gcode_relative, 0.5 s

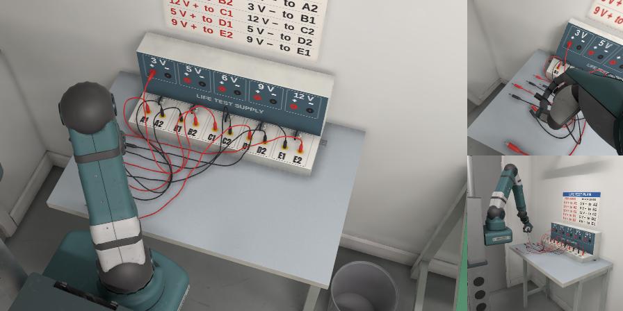R 408 276 156, -16 37 -91, 99 3 -16, 0, tips 18 35 105, 20 55 107, 7 45 63. Base. Camera -316 -374 1517, 52 20 -83, 36 -93 0

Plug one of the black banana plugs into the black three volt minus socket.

G91 G1 X50.4 Y-8.8 Z26.9 A2.0 B9.3 C-17.5 S0.4
